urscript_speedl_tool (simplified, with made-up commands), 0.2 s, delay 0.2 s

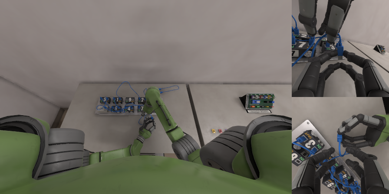R 13 716 259, -10 99 -9, -54 -13 -83, 27, tips 18 -21 146, 18 22 146, -18 21 147, -18 -22 146. L 53 766 219, 53 12 84, 82 -33 -47, 8, tips 18 12 145, 18 -12 145, -18 -5 145, -18 4 145. Base. Head 0 60. Camera 840, 0 87 50, 100 0 0

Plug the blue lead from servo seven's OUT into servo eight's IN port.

right: speedl(in_tool([0.053, -0.001, 0.033, 0.00, 0.00, 0.00]), a=5)
right: rq_move(201)
right: set_thumb([0.000, 0.000, 0.000])
right: set_index([0.000, 0.000, 0.000])
right: set_middle([0.000, 0.000, 0.000])
right: set_ring([0.000, 0.000, 0.000])
left: speedl(in_tool([0.000, 0.000, 0.000, 0.00, 0.00, 0.00]), a=5)
left: rq_move(255)
left: set_thumb([0.000, 0.000, 0.000])
left: set_index([0.000, 0.000, 0.000])
left: set_middle([0.000, 0.000, 0.000])
left: set_ring([0.000, 0.000, 0.000])
set_base([0.000, 0.000, 0.00])
set_head([0.00, 0.00])
